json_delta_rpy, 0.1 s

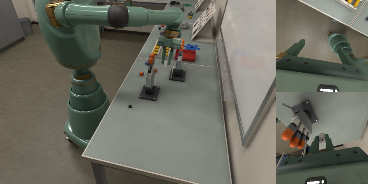R 560 -253 229, -11 -32 -94, 95 -32 0, 21. L 293 437 304, 0 0 -100, 0 -100 0, 110. Base. Camera 491 -1131 711, -7 79 -61, 100 8 0

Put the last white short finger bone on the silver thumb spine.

{"right": {"position": {"x": 1.0, "y": 21.7, "z": 4.7}, "rotation": {"roll": -1.5, "pitch": 0.5, "yaw": 1.0}, "grip": 0.00}}
